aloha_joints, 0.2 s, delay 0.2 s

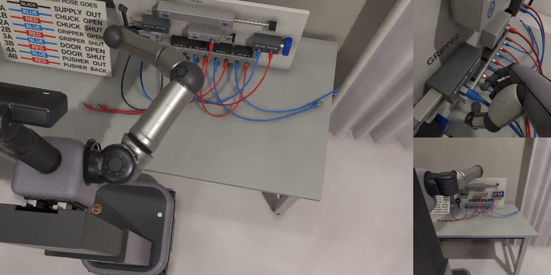R joints 103 38 66 103 63 85 -3, 565 -137 988, 55 21 -81, -4 -96 -28, 14, tips 13 21 90, 14 56 92, 5 37 56, -9 35 50. Torso joints 822. Base. Camera -178 -425 2281, 30 4 -95, 9 -100 -2
[1.799, 0.663, 1.150, 1.796, 1.093, 1.479, -0.060, 0.17, 0.013, 0.021, 0.090, 0.014, 0.056, 0.092, 0.005, 0.037, 0.056, -0.009, 0.035, 0.050, 0.822, 0.000, 0.000, 0.000]

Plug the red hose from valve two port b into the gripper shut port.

[1.809, 0.662, 1.128, 1.850, 1.036, 1.507, 0.003, 0.14, 0.014, 0.023, 0.090, 0.014, 0.057, 0.091, 0.005, 0.037, 0.062, -0.009, 0.034, 0.054, 0.822, 0.000, 0.000, 0.000]
